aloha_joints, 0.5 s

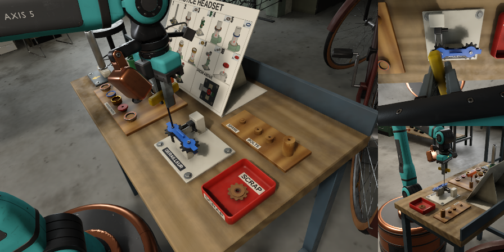R joints -13 -19 117 0 82 162, 451 89 955, -1 -1 -100, 52 -85 0, 15. Camera 444 -429 1291, 7 77 -64, 96 -22 -15
[-0.227, -0.326, 2.049, -0.004, 1.429, 2.822, 0.14]

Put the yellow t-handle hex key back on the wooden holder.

[-0.193, -0.297, 1.981, -0.007, 1.467, 2.621, 0.00]
